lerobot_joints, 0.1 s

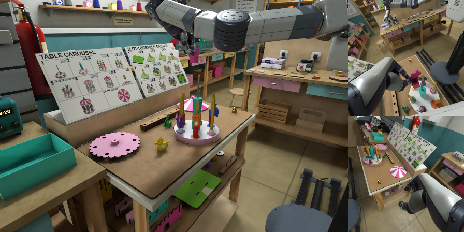R joints 80 29 -59 53 106 -87 -30, 652 -161 362, -33 20 -92, 51 86 1, 21, tips 15 22 124, 15 72 125, 6 43 74, -10 41 66, -21 39 59. L joints 69 65 -46 58 114 -115 -61, 475 484 370, -34 -14 -93, -32 95 -3, 0, tips 15 -41 124, 16 -55 125, 6 -45 62, -10 -43 56, -22 -42 51. Torso joints 806. Base. Camera -256 1022 471, 78 -49 -39, -53 -85 0
{"right_j1.pos": 79.9, "right_j2.pos": 29.2, "right_j3.pos": -59.0, "right_j4.pos": 52.6, "right_j5.pos": 106.1, "right_j6.pos": -86.6, "right_j7.pos": -30.2, "right_grip.pos": 22, "right_thumb_x.pos": 15.3, "right_thumb_y.pos": 21.6, "right_thumb_z.pos": 124.2, "right_index_x.pos": 15.4, "right_index_y.pos": 72.1, "right_index_z.pos": 125.3, "right_middle_x.pos": 5.9, "right_middle_y.pos": 43.5, "right_middle_z.pos": 74.0, "right_ring_x.pos": -10.1, "right_ring_y.pos": 40.7, "right_ring_z.pos": 65.9, "right_little_x.pos": -21.1, "right_little_y.pos": 39.0, "right_little_z.pos": 59.3, "left_j1.pos": 69.4, "left_j2.pos": 64.7, "left_j3.pos": -46.5, "left_j4.pos": 57.7, "left_j5.pos": 114.4, "left_j6.pos": -114.8, "left_j7.pos": -60.9, "left_grip.pos": 0, "left_thumb_x.pos": 15.4, "left_thumb_y.pos": -41.2, "left_thumb_z.pos": 124.1, "left_index_x.pos": 16.2, "left_index_y.pos": -54.8, "left_index_z.pos": 125.2, "left_middle_x.pos": 6.3, "left_middle_y.pos": -45.4, "left_middle_z.pos": 62.4, "left_ring_x.pos": -10.0, "left_ring_y.pos": -43.4, "left_ring_z.pos": 55.6, "left_little_x.pos": -21.8, "left_little_y.pos": -41.5, "left_little_z.pos": 50.6, "t1.pos": 805.6, "forward.pos": 0.0, "left.pos": 0.0, "turn_left.pos": 0.0}

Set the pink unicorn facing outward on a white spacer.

{"right_j1.pos": 79.9, "right_j2.pos": 29.3, "right_j3.pos": -59.0, "right_j4.pos": 52.6, "right_j5.pos": 106.1, "right_j6.pos": -86.6, "right_j7.pos": -30.1, "right_grip.pos": 22, "right_thumb_x.pos": 15.2, "right_thumb_y.pos": 21.2, "right_thumb_z.pos": 124.3, "right_index_x.pos": 15.3, "right_index_y.pos": 71.9, "right_index_z.pos": 125.1, "right_middle_x.pos": 5.7, "right_middle_y.pos": 43.9, "right_middle_z.pos": 73.8, "right_ring_x.pos": -10.2, "right_ring_y.pos": 40.8, "right_ring_z.pos": 65.6, "right_little_x.pos": -21.6, "right_little_y.pos": 39.1, "right_little_z.pos": 58.8, "left_j1.pos": 75.7, "left_j2.pos": 66.9, "left_j3.pos": -62.7, "left_j4.pos": 62.5, "left_j5.pos": 121.2, "left_j6.pos": -115.7, "left_j7.pos": -71.3, "left_grip.pos": 0, "left_thumb_x.pos": 17.9, "left_thumb_y.pos": -54.3, "left_thumb_z.pos": 119.1, "left_index_x.pos": 18.1, "left_index_y.pos": -41.8, "left_index_z.pos": 120.2, "left_middle_x.pos": 6.2, "left_middle_y.pos": -45.4, "left_middle_z.pos": 62.2, "left_ring_x.pos": -10.2, "left_ring_y.pos": -43.7, "left_ring_z.pos": 55.4, "left_little_x.pos": -21.2, "left_little_y.pos": -40.7, "left_little_z.pos": 51.2, "t1.pos": 805.1, "forward.pos": 0.0, "left.pos": 0.1, "turn_left.pos": 0.0}
